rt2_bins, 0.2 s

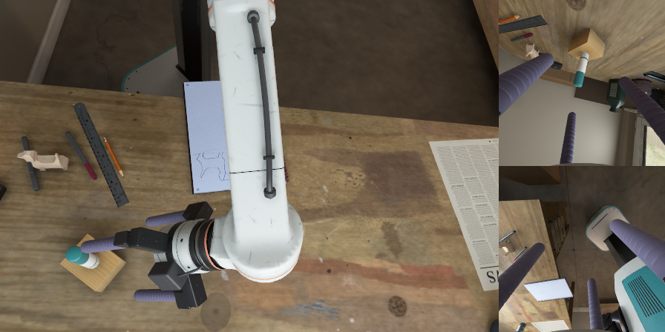R 433 41 1178, 0 0 -100, 0 -100 0, 116. L 602 684 1062, 53 -53 -67, 38 85 -37, 116. Camera 569 823 1591, -36 -21 -91, -72 68 13

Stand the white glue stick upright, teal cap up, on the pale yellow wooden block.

0 128 128 128 128 128 128 0 128 127 129 128 128 128 0
